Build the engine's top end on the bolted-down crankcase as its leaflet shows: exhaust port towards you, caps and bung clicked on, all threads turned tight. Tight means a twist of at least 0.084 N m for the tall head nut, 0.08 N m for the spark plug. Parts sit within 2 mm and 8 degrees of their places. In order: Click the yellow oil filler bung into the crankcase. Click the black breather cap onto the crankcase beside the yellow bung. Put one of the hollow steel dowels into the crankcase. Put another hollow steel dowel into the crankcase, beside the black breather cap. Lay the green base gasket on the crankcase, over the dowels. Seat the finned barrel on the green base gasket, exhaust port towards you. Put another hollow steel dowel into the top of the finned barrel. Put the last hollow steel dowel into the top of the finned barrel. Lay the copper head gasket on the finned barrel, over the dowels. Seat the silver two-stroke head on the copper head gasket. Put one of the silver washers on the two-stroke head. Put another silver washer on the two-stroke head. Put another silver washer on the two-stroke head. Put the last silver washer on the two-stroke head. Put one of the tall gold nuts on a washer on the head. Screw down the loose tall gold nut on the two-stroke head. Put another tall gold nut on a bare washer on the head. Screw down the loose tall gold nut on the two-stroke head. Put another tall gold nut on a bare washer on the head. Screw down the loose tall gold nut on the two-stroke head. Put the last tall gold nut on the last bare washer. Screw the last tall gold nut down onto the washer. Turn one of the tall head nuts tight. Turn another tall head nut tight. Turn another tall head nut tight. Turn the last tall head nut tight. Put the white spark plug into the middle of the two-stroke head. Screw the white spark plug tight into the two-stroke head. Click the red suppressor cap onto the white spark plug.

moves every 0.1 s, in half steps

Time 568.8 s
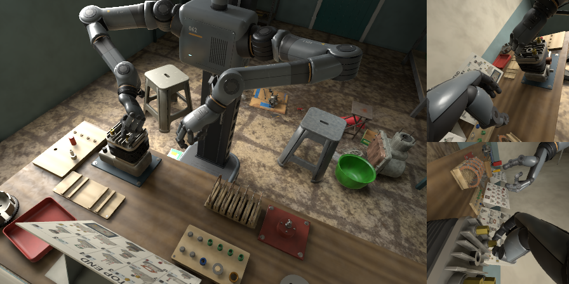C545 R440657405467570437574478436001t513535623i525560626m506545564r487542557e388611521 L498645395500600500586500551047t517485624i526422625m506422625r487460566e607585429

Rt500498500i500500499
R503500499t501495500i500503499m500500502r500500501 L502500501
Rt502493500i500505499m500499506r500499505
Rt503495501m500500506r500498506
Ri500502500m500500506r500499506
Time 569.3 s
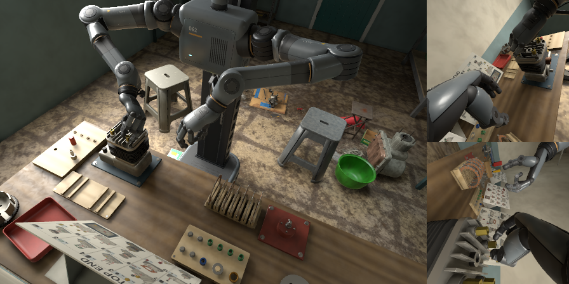C545 R440656405467570437574479437009t515529623i525564624m506544569r487541562e388611521 L499645396500600500586500551047t517485624i526422625m506422625r487460566e607585430

Rm500500505r500500504
Rm500500504r500500503
R500498500m500500503
R499486502
R499474502500496500500
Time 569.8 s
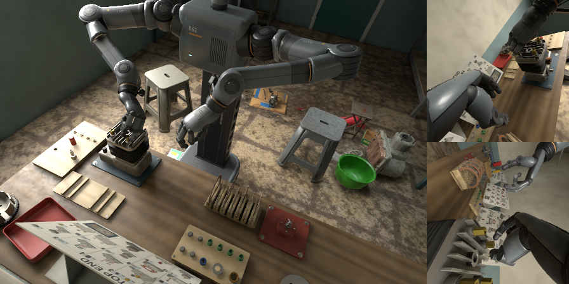C545 R440655405467570437575478437010t516528624i525565625m506544575r487540566e388610521 L499645395500600500586500552047t517485624i526422625m506422625r487460566e607585430

R499474502500482500500 L498500499
R497482503502464501500
R495492502502454501500
R494496500500450500500
R494498498499442497500e511420468
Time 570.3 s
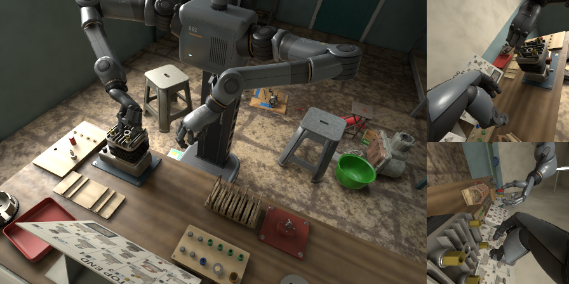C545 R440651405493570429593478469009t516528624i525565625m506544575r487540566e387596522 L498645395500600500586500552047t517485624i526422625m506422625r487460566e607585429

R493498497501436498500e514436454
R490502498502436501500
R489506500502436501500
R492506499502442501500
R496506499502450501500
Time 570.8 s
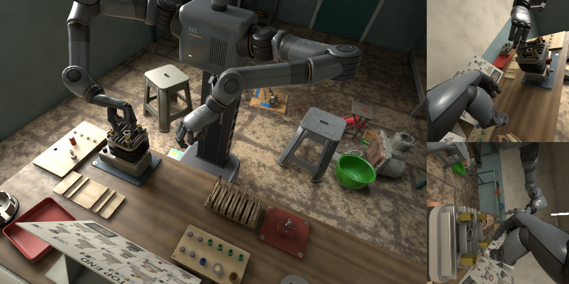C545 R440651405532570436595478524009t516528624i525565625m506544575r487540566e391587508 L498645395500600500586500552047t517485624i526422625m506422625r487460566e607586429

R499512497502460501500
R499520497502472501500
R501526498502484501500
R500526500
R499518502
